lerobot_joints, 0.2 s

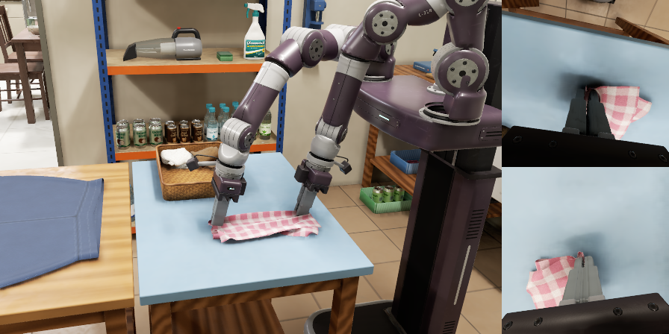R joints -29 88 -12 63 -11 31 -141, 567 70 816, 21 0 -98, 0 -100 0, 2. L joints -29 7 95 65 -104 8 132, 346 65 817, 27 0 -96, 0 100 0, 7. Torso joints 779. Base. Camera 755 1064 1398, -24 -89 -40, -97 25 3
{"right_j1.pos": -29.3, "right_j2.pos": 87.9, "right_j3.pos": -12.3, "right_j4.pos": 62.8, "right_j5.pos": -11.2, "right_j6.pos": 31.4, "right_j7.pos": -141.3, "right_grip.pos": 2, "left_j1.pos": -28.6, "left_j2.pos": 7.4, "left_j3.pos": 95.4, "left_j4.pos": 65.4, "left_j5.pos": -104.1, "left_j6.pos": 7.6, "left_j7.pos": 131.7, "left_grip.pos": 8, "t1.pos": 778.8, "forward.pos": 0.0, "left.pos": 0.0, "turn_left.pos": 0.0}

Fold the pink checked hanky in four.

{"right_j1.pos": -29.7, "right_j2.pos": 88.9, "right_j3.pos": -12.4, "right_j4.pos": 61.3, "right_j5.pos": -11.2, "right_j6.pos": 32.0, "right_j7.pos": -141.0, "right_grip.pos": 0, "left_j1.pos": -27.6, "left_j2.pos": 7.3, "left_j3.pos": 96.1, "left_j4.pos": 65.1, "left_j5.pos": -106.6, "left_j6.pos": 7.4, "left_j7.pos": 133.2, "left_grip.pos": 5, "t1.pos": 778.1, "forward.pos": 0.0, "left.pos": 0.2, "turn_left.pos": 0.0}
